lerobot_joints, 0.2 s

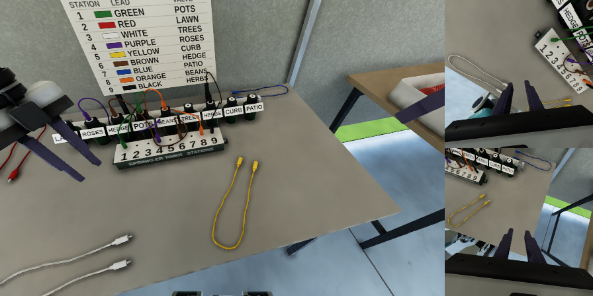R joints 116 81 -87 112 103 -95 8, 426 -367 268, 31 15 -94, 43 -90 0, 32. L joints 111 74 -101 115 112 -91 107, 365 295 166, -9 -22 -97, 91 -42 1, 32. Torso joints 326. Base. Head 0 50. Camera 147 0 491, 64 0 -76, 0 -100 0
{"right_j1.pos": 115.9, "right_j2.pos": 80.8, "right_j3.pos": -87.1, "right_j4.pos": 111.9, "right_j5.pos": 102.5, "right_j6.pos": -94.6, "right_j7.pos": 8.3, "right_grip.pos": 25, "left_j1.pos": 111.1, "left_j2.pos": 73.6, "left_j3.pos": -101.3, "left_j4.pos": 115.0, "left_j5.pos": 112.0, "left_j6.pos": -91.1, "left_j7.pos": 106.9, "left_grip.pos": 25, "t1.pos": 326.1, "forward.pos": 0.0, "left.pos": 0.0, "turn_left.pos": 0.0, "pan.pos": 0.1, "tilt.pos": 49.8}

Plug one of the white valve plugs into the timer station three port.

{"right_j1.pos": 115.9, "right_j2.pos": 80.8, "right_j3.pos": -87.1, "right_j4.pos": 111.9, "right_j5.pos": 102.5, "right_j6.pos": -94.6, "right_j7.pos": 8.4, "right_grip.pos": 25, "left_j1.pos": 108.7, "left_j2.pos": 85.4, "left_j3.pos": -101.5, "left_j4.pos": 120.7, "left_j5.pos": 115.4, "left_j6.pos": -86.1, "left_j7.pos": 112.9, "left_grip.pos": 25, "t1.pos": 326.1, "forward.pos": 0.0, "left.pos": 0.0, "turn_left.pos": 0.0, "pan.pos": 0.3, "tilt.pos": 49.8}
